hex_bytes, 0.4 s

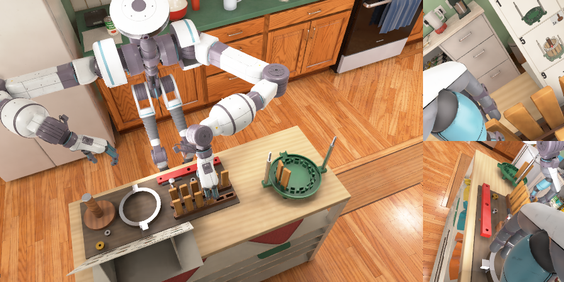R -519 1048 763, 0 100 0, 100 0 0, 60, tips 21 18 153, 30 98 155, 6 98 154. L -77 1115 635, 0 100 0, -35 0 94, 16, tips 21 -41 153, 29 -78 155, 6 -76 155. Base. Camera 1252, -4 78 63, 100 6 0

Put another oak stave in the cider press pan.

8008008008008008007F18008008008008008008008008008027FE80B800800800F768027E980280084A80180082F7FD800800800
